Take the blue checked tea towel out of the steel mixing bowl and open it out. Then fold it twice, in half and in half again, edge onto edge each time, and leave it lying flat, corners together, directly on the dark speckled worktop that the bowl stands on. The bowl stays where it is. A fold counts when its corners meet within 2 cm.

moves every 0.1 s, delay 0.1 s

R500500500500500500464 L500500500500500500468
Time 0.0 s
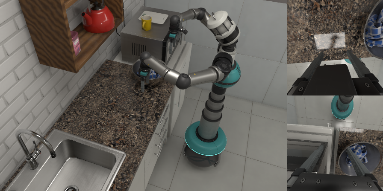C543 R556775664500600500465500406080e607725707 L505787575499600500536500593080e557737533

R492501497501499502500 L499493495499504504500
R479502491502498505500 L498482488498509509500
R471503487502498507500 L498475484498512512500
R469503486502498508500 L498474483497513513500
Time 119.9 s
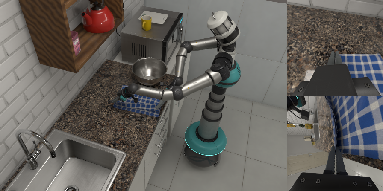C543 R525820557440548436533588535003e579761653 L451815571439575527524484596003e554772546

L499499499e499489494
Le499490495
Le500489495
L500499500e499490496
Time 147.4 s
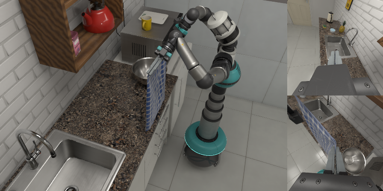C543 R533718584441578478457492590003e599698651 L506710513439550438421466550003e581720515

R482512507500503500500e493507499 L482512507501504502500
R480512508500503500500e493507499 L480512508501503502500
R479512508500503500500 L479513508502503502500
R478512509500504500500 L478513508
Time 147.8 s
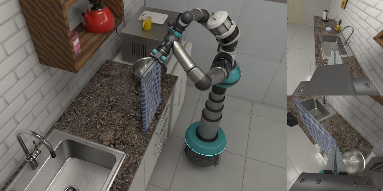C543 R524723587440578481461492592003e596701650 L497715516435550442424462553003e579722515

R477514509500504500500 L478514508502502502500
R477514509500504500500 L477514509502502502500
R476514510500504501500 L476515509502502502500
R477515509500504501500 L476515509502502502500
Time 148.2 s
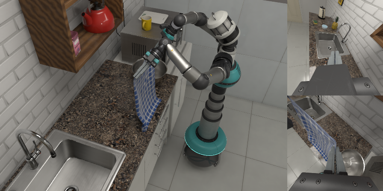C543 R515729590439578484465492593003e592706648 L489721520433550445426460554003e576723518

R477515509499504500500 L477515509502502502500
R478515509500504500500 L478514509502502502500e493498507
R478514509502502502500 L478515508503502502500
R479514508503500503500 L480515508503502502500
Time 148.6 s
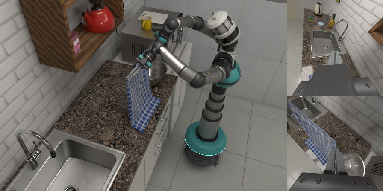C543 R504736595438577487469491595003e589711646 L478728524430550449429455554003e572723521

R481514508503499503500 L481515508502501502500
R482513508502500503500 L481514507502501502500
R484512507502500503500 L484512506502502502500
R486511505502500502500 L486511505502502501500
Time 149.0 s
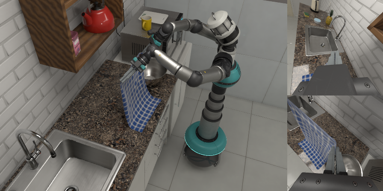C543 R497741597435575489469487594003e586716645 L471733527428549451431452554003e569724523

R488510504502501502500 L488510504502502501500
R489508505 L490508504502502501500
R494504503 L494504502
hold
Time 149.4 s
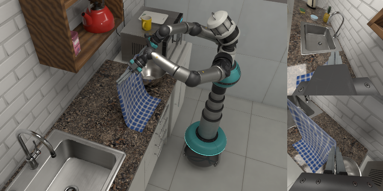C543 R493745599434574491470485594003e585719643 L466737528426550454432450554003e567725525

hold
hold
hold
hold
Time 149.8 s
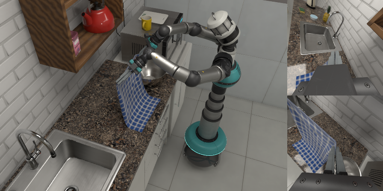C543 R493745599434574491470485594003e585719643 L466737528426550454432450554003e567725525

hold
hold
hold
hold
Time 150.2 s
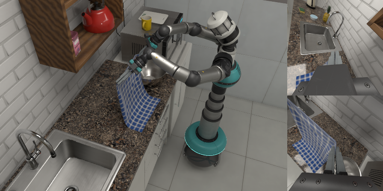C543 R493745599434574491470485594003e585719643 L466736528426550454433450554003e567725525

hold
hold
L500500500
hold
R496506502501499501500 L495506502
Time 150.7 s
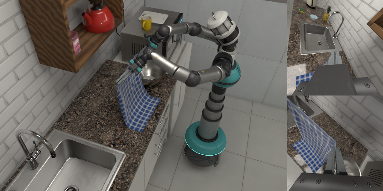C543 R493745599434574491470485594003e585719643 L466736528426550454433450554003e567725525

R490516505503498502500 L488516506
R486523507504498503500e496509503 L482523509e490501511
R485524506503497503500 L482525509
R488524505502498502500 L485525508500501500500
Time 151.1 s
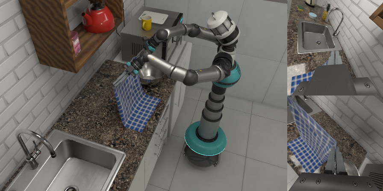C543 R488753601431572492467480592003e584723644 L460745531426550454432450554003e563726529

R490526505501499502500 L486528507501501499500
R492529503 L487530505501501499500
R493531504 L489531504501501499500
R498532501 L496533502502501499500
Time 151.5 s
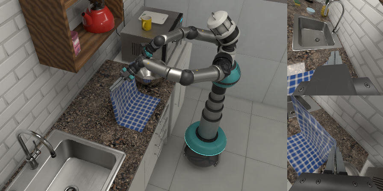C543 R484766603430571492467478592003e581729647 L454758534427552456432451555003e559730533

R506534497498500499500 L504535499503501498500e503509492
R513535494496499497500 L511537494503501498500e507508486
R517536492495499495500 L516537492503501498500e510512481
R520535489495498494500 L520536489503501498500e513514478
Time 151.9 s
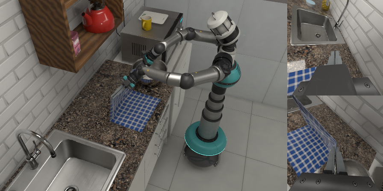C543 R489781601433573487465484592003e580734653 L458773532428555459432450553003e562735527

R524533487495498494500e499506512 L524534486504500497500
R526529486494499494500e500504511 L527532484504500497500
R527527485494500494500 L527530484505500498500
R527526484493501493500 L527529483505499498500
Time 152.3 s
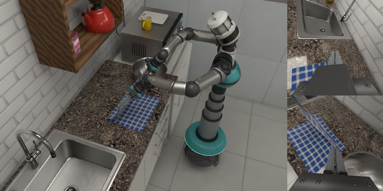C543 R500794595440578480463495593003e579737657 L470788526429560463430449551003e570741517

R527523484492503493500 L527528483506498499500
R527521484491504494500 L527525483506498500500
R526518485492504497500 L527522482505498501500
R524518487495500501500 L525521484504499501500
